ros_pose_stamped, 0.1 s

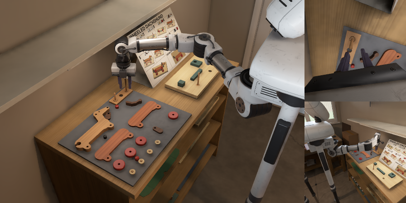R 849 -14 75, 0 0 -100, -87 -49 0, 34. Base. Camera 88 900 956, 42 -64 -64, -84 -54 -1
pose: {position: {x: 0.8491, y: -0.0144, z: 0.0747}, orientation: {x: 0.864, y: -0.504, z: 0.001, w: 0.001}}
gripper: {position: 0.0341}
base: {forward: 0.0000, left: 0.0000, turn_left: 0.000}

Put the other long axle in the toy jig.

pose: {position: {x: 0.8496, y: -0.0157, z: 0.0713}, orientation: {x: 0.864, y: -0.504, z: 0.002, w: 0.000}}
